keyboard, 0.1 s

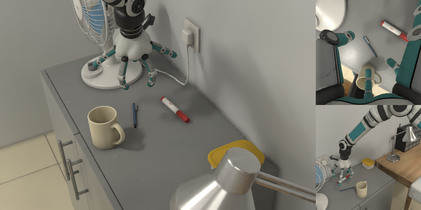R -94 700 1084, 0 98 21, 11 21 -97, 100, tips 0 -59 147, 113 -37 129, 34 47 147, -34 47 147, -113 -37 129. Camera 846, -3 60 80, 100 5 0

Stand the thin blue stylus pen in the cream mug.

> a8 f14 w10 k1 e1
